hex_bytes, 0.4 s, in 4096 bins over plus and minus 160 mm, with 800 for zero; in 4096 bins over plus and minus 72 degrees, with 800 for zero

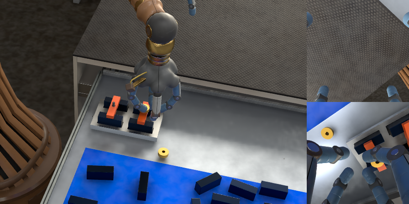R 85 1027 1093, 0 100 0, -7 0 100, 40, tips 0 -34 177, 25 0 176, 0 25 176, -25 0 176. L 94 871 1424, 0 100 0, -33 0 -94, 195, tips 0 110 179, 110 0 179, 0 -110 179, -110 0 179. Camera 1147, 6 68 74, 100 -8 0

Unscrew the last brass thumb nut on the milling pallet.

85D8A27E98067F9B4BDFA8008B17B870B80078980070B7888F6800788800800800800800800000800800800800800800800800800800800800
